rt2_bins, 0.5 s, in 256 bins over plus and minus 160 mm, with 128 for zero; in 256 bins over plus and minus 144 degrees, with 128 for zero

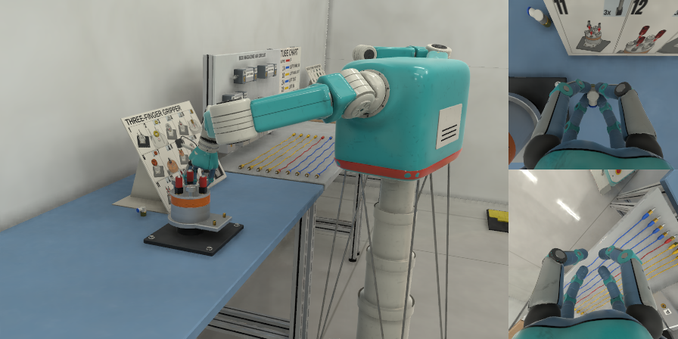R 315 -360 227, 0 0 -100, 97 23 0, 26, tips 0 -20 123, 20 0 123, 0 20 123, -20 0 123. L 452 386 74, 28 8 -96, 85 -48 21, 11, tips 0 13 123, 14 0 122, 0 -12 123, -11 0 123. Base. Camera -556 1462 536, 57 -77 -26, -80 -60 3

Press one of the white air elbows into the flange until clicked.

0 128 128 128 128 128 128 201 128 128 128 128 128 128 128 128 128 128 128 128 49 165 191 127 130 128 255 128 125 125 123 128 124 128 133 123 132 128 124 128 128 128
